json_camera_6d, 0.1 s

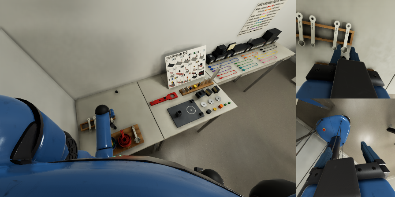R 230 419 626, 0 53 85, 98 18 -11, 94. L -290 141 908, -10 31 95, 92 -33 21, 30. Base. Head 12 58. Camera 927, 0 -53 -85
{"right": {"position": [0.230, 0.419, 0.626], "rotation": [0.208, -0.829, 0.520, 0.978, 0.176, -0.111], "gripper": 0.094}, "left": {"position": [-0.290, 0.141, 0.908], "rotation": [-0.373, -0.893, 0.250, 0.922, -0.328, 0.206], "gripper": 0.030}, "base": [0.000, 0.000, 0.000], "head": [0.209, 1.011]}

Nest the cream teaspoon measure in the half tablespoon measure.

{"right": {"position": [0.230, 0.420, 0.625], "rotation": [0.208, -0.829, 0.520, 0.978, 0.176, -0.110], "gripper": 0.094}, "left": {"position": [-0.294, 0.137, 0.920], "rotation": [-0.373, -0.893, 0.250, 0.922, -0.328, 0.206], "gripper": 0.030}, "base": [0.000, 0.000, 0.000], "head": [0.209, 1.010]}
